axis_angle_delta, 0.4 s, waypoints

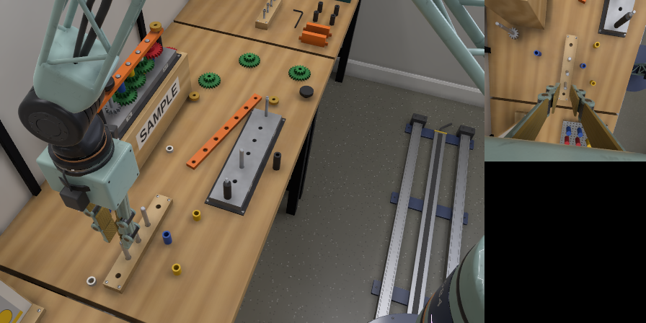R 751 124 119, 0 0 -100, -100 -1 0, 29. Camera 379 448 878, 22 -58 -78, -94 -35 0

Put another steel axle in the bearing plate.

position: 0.0 0.0 -3.2; rotation: 0.96 0.25 -0.15 0.1
